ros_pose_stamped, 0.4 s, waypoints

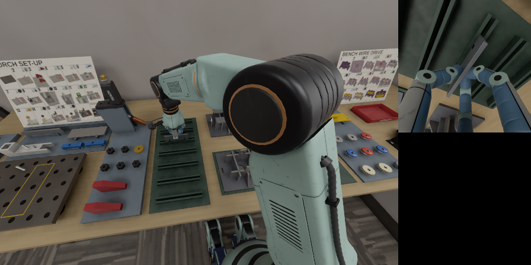R 459 249 56, 0 -1 -100, 100 -1 0, 1, tips 0 -11 146, 5 5 145, -5 5 146. Base. Camera 60 199 536, 64 -9 -77, -14 -99 0
pose: {position: {x: 0.4590, y: 0.2493, z: 0.0562}, orientation: {x: 0.710, y: 0.704, z: -0.003, w: 0.002}}
gripper: {position: 0.0005}
thumb: {thumb_x: 0.0000, thumb_y: -0.0110, thumb_z: 0.1459}
index: {index_x: 0.0051, index_y: 0.0048, index_z: 0.1448}
middle: {middle_x: -0.0048, middle_y: 0.0048, middle_z: 0.1457}
base: {forward: 0.0000, left: 0.0000, turn_left: 0.000}

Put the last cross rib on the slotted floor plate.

pose: {position: {x: 0.4596, y: 0.2483, z: 0.0806}, orientation: {x: 0.708, y: 0.707, z: -0.001, w: 0.003}}
gripper: {position: 0.0344}
thumb: {thumb_x: 0.0000, thumb_y: 0.0166, thumb_z: 0.1265}
index: {index_x: -0.0254, index_y: -0.0150, index_z: 0.1152}
middle: {middle_x: 0.0257, middle_y: -0.0151, middle_z: 0.1152}
base: {forward: 0.0006, left: 0.0006, turn_left: -0.001}
